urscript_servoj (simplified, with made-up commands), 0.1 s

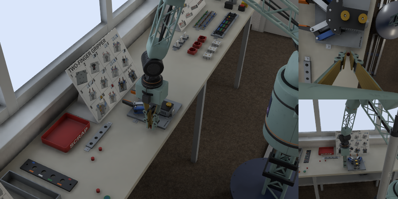R joints -34 48 118 0 15 125, 588 378 843, 0 0 -100, -100 1 0, 13. Torso joints 192. Base. Camera -1 1554 2105, 35 -68 -65, -89 -46 0
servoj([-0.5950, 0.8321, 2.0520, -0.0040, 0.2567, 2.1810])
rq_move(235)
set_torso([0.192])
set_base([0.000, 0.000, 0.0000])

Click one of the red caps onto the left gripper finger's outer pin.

servoj([-0.5511, 0.8155, 2.0100, -0.0012, 0.3183, 2.1344])
rq_move(255)
